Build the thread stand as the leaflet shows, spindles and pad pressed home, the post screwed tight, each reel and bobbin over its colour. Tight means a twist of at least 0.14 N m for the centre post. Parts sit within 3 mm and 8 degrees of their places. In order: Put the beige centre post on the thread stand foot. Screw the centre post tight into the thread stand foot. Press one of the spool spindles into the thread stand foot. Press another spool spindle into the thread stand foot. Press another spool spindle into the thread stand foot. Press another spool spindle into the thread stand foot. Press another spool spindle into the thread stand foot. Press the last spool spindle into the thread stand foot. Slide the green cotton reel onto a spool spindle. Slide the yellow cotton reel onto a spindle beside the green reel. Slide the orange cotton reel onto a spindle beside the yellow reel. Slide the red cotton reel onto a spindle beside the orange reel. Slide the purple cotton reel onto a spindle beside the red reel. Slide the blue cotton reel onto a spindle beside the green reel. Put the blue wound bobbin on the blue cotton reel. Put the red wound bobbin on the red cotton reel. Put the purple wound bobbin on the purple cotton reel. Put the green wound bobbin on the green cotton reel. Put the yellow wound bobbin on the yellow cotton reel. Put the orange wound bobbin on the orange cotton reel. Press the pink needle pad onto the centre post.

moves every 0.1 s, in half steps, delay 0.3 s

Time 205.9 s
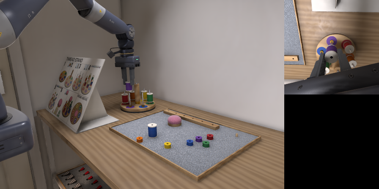C514 R480551498500600500417500556030e437452437

hold
hold
R502500497
hold
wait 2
R500500497
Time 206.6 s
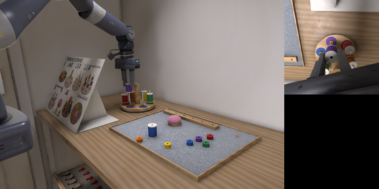C514 R481553498500600500417500556030e438453437

hold
R500504497
R500506497
R501508498
R501508498
R500514497
R500522497
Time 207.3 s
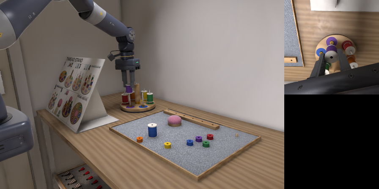C514 R481554498500600500417500556030e438454437

R500528497
R500530497
R500532497
R500530497
R501526498
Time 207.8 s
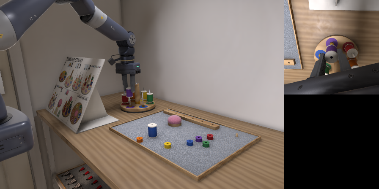C514 R481558498500600500417500556030e439456439

R501522498
R500518497
R500514497
hold
hold
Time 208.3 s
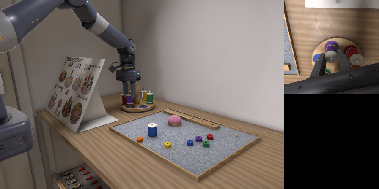C514 R481567498500600500417500556030e440461441

hold
R501498498500500500515
R501498498500500500511
hold
hold
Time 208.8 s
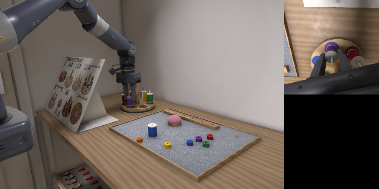C514 R481569498500600500417500556030e441462441

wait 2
R498488499
R500474497
R498458496
R501452491
R508458469500502500500
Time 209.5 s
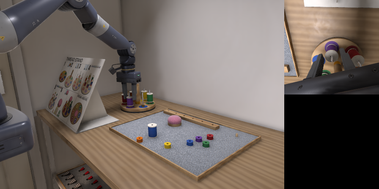C514 R481568498500600500417500556041e440462441

R518468441500506500500
R524478423501508498500
R525486414501508498504
R527494411501510498500
R527498411501510498500
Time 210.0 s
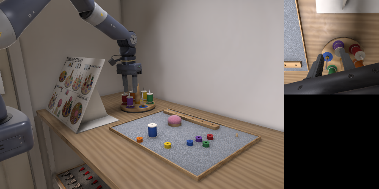C514 R483558490501600501419500558041e440453435

R526502413501508498500
R525502414501508498500
R525504412501510498500
R527506411501510498500
R527510411501510498500
